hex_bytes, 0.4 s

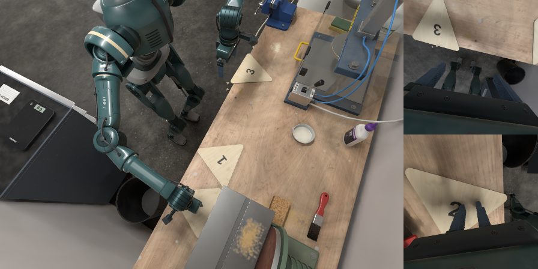R -124 852 33, -1 100 0, -88 0 47, 24. L 51 663 559, 0 100 0, -47 0 -88, 110. Camera 1752, -8 93 36, 100 8 0

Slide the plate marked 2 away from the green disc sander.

801800838800800800C73800800800800800800000
